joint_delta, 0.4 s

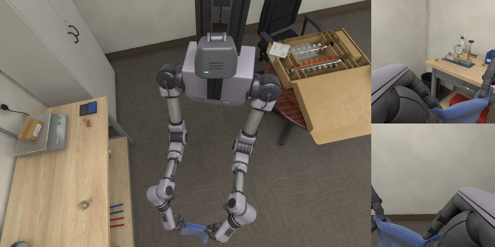R joints 27 -9 80 32 -63 2, 645 -55 254, 4 65 -76, 98 12 15, 0, tips 10 38 124, 21 50 126, 5 45 63, -12 43 56, -28 40 51. L joints 26 -7 82 34 -64 1, 641 65 255, 3 -65 -76, -98 13 -15, 0, tips 12 -38 127, 21 -55 127, 5 -44 67, -12 -42 59, -27 -38 53. Torso joints 719. Base. Camera 614 45 1386, -42 -17 -89, -21 97 -9

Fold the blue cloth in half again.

R499500501499499500500t507513495i499487494m500500500r500500500l500499501 L499500502500500500500t503484496i499512496m500500499r500500500l500500500 B580489363
